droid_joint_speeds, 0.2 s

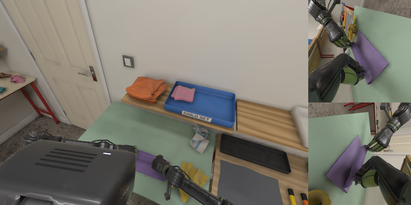R joints 46 39 -84 113 19 -38 -14, 433 -19 59, 64 2 -77, -3 100 0, 0, tips 14 38 125, 19 52 126, 3 52 126, -13 47 121, -28 49 109. L joints 55 62 -95 115 29 -19 -18, 432 169 57, 62 2 -79, -2 100 1, 0, tips 16 -40 125, 25 -52 126, 4 -50 125, -13 -47 122, -28 -49 109. Torso joints 445. Base. Camera 28 -136 923, 69 28 -67, 37 -93 0

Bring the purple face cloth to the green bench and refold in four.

[-0.23, 0.04, 0.03, 0.10, -0.27, -0.03, 0.08, 1.00, 0.000, 0.000, 0.000, 0.000, 0.000, 0.000, 0.000, 0.000, 0.000, 0.000, 0.000, 0.000, 0.000, 0.000, 0.000, -0.38, 0.05, 0.21, 0.11, -0.38, -0.05, 0.18, 1.00, 0.000, 0.000, 0.000, 0.000, 0.000, 0.000, 0.000, 0.000, 0.000, 0.000, 0.000, 0.000, 0.000, 0.000, 0.000, 0.000, 0.000, 0.000, 0.00]
